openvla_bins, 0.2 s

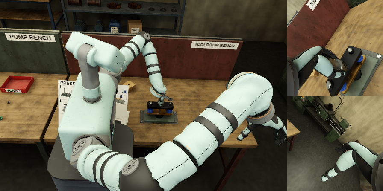R 312 116 591, -4 74 67, 100 3 3, 81, tips 13 -10 103, 18 89 104, 3 90 105. L 111 38 1366, -5 74 67, -30 63 -72, 37, tips 15 -11 104, 19 -60 106, 3 -61 106. Base. Camera 1083, 4 -74 -67

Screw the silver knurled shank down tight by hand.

128 128 128 128 128 128 255 128 128 128 128 128 128 128 128 128 128 128 128 128 128 128 122 131 137 129 128 122 129 128 124 129 128 128 128
